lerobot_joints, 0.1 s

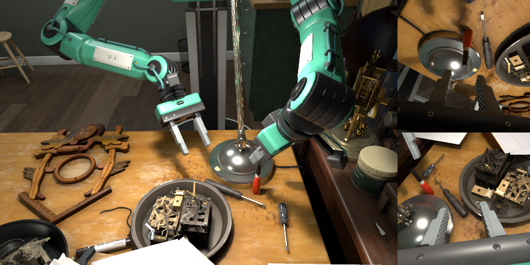R joints 48 29 -74 97 17 -47 48, 663 -19 850, 68 40 -62, 52 -86 0, 49. L joints 64 6 -43 33 64 -105 57, 720 132 874, -38 -29 -88, 61 -79 0, 38. Torso joints 686. Camera 1172 27 1293, -78 -6 -62, -4 100 -4
{"right_j1.pos": 47.7, "right_j2.pos": 28.9, "right_j3.pos": -74.3, "right_j4.pos": 96.9, "right_j5.pos": 17.1, "right_j6.pos": -46.5, "right_j7.pos": 47.8, "right_grip.pos": 45, "left_j1.pos": 64.1, "left_j2.pos": 6.5, "left_j3.pos": -43.1, "left_j4.pos": 33.0, "left_j5.pos": 63.9, "left_j6.pos": -105.0, "left_j7.pos": 56.5, "left_grip.pos": 35, "t1.pos": 685.9}

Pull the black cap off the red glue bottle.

{"right_j1.pos": 47.7, "right_j2.pos": 28.9, "right_j3.pos": -74.3, "right_j4.pos": 96.9, "right_j5.pos": 17.1, "right_j6.pos": -46.5, "right_j7.pos": 47.8, "right_grip.pos": 45, "left_j1.pos": 63.5, "left_j2.pos": 5.7, "left_j3.pos": -43.3, "left_j4.pos": 30.7, "left_j5.pos": 63.3, "left_j6.pos": -103.3, "left_j7.pos": 55.0, "left_grip.pos": 29, "t1.pos": 685.8}
